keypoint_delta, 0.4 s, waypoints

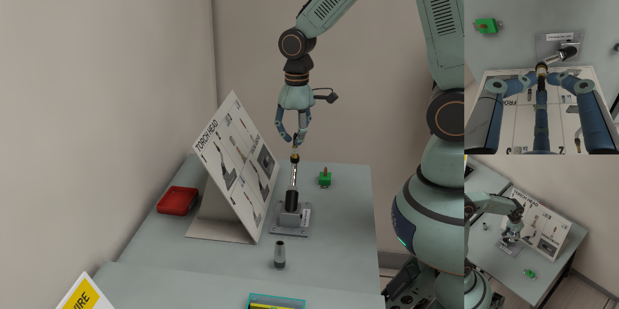R 147 504 1106, 0 100 0, -72 0 -70, 18, tips 0 -16 146, 15 9 147, -15 8 147. Base. Camera 722, -2 44 90, 100 4 0

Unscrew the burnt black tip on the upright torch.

R499500500515500466487500535t500499501i500500500m500501500 B500500500
